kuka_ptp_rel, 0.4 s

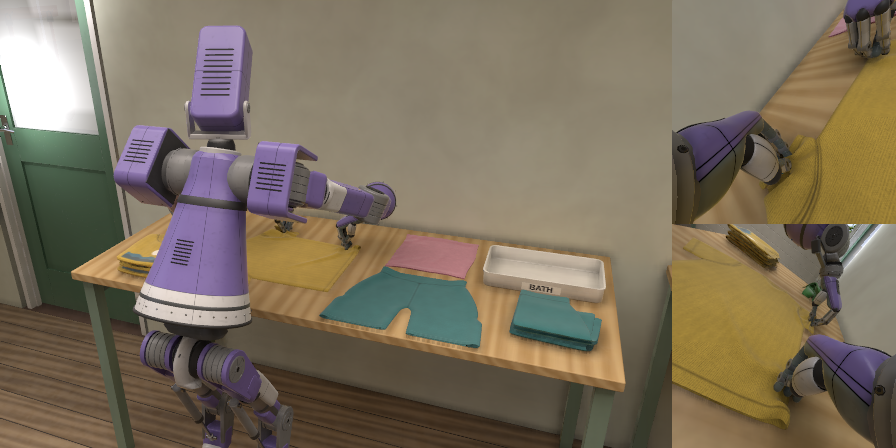R joints 84 27 -71 47 105 -65 -80, 581 -146 15, 0 0 -100, 9 100 0, 0, tips 13 64 115, 21 46 124, 3 49 125, -12 47 122. L joints 67 22 -43 66 46 -55 -7, 632 122 16, 0 0 -100, -86 50 0, 0, tips 16 -46 121, 22 -59 125, 3 -54 124, -12 -51 122. Torso joints 456. Base. Camera -1120 -777 879, 85 34 -39, 36 -93 -1

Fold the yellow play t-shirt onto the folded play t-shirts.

R: PTP_REL {A1 0.04, A2 1.42, A3 -0.03, A4 2.92, A5 -0.36, A6 0.11, A7 1.77}
L: PTP_REL {A1 -0.32, A2 0.85, A3 0.22, A4 2.43, A5 -0.34, A6 -1.31, A7 1.20}
